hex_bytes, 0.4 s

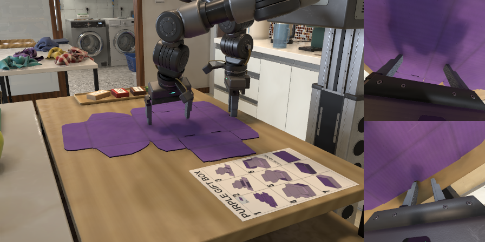R 161 337 1051, 0 100 7, -3 -7 100, 33. L -39 330 969, -6 92 38, -95 7 -31, 105. Base. Camera 351, 0 33 94, 100 0 0

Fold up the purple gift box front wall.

7C580C7EF8147D17E7B0A7D784B7917757FD8200C6800800800
